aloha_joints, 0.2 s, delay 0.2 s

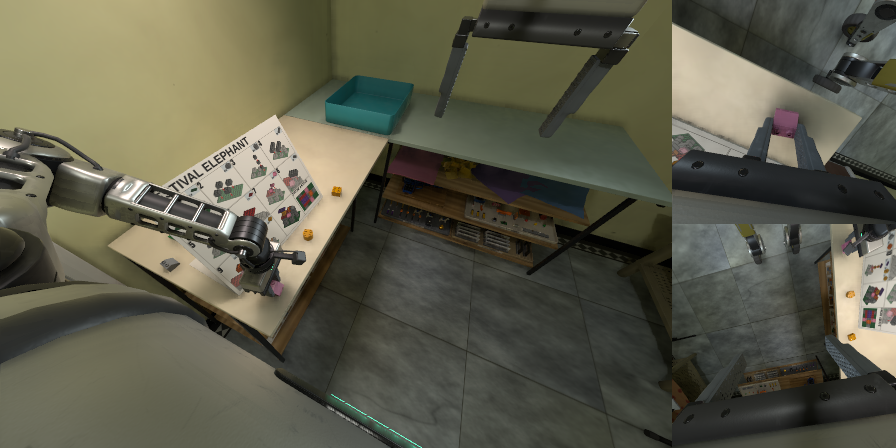R joints 104 11 -71 77 -81 114 -110, 444 -24 1219, 0 0 -100, 0 100 0, 110. L joints 64 71 -111 124 -127 59 -12, 265 283 805, 0 0 -100, -98 -22 0, 30. Torso joints 474. Base. Head 25 50. Camera 110 33 1343, 58 27 -77, 42 -91 0
[1.115, 1.234, -1.944, 2.167, -2.221, 1.036, -0.207, 0.28, 1.819, 0.197, -1.237, 1.336, -1.406, 1.992, -1.926, 1.00, 0.474, 0.000, 0.000, 0.000, 0.437, 0.873]

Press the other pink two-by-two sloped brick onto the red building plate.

[1.161, 1.286, -1.913, 2.239, -2.170, 1.098, -0.231, 0.00, 1.819, 0.197, -1.236, 1.337, -1.406, 1.992, -1.925, 1.00, 0.474, 0.000, 0.000, 0.000, 0.437, 0.873]
